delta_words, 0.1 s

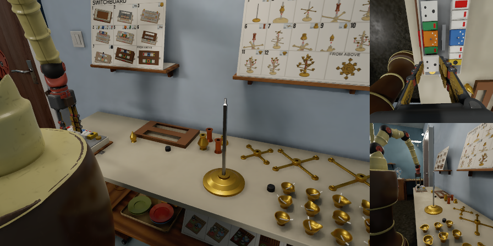R -516 480 931, 0 100 0, 45 0 89, 44. Base. Camera 593, -2 45 89, 100 5 0

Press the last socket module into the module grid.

R right 1 tipaway 0 close 9
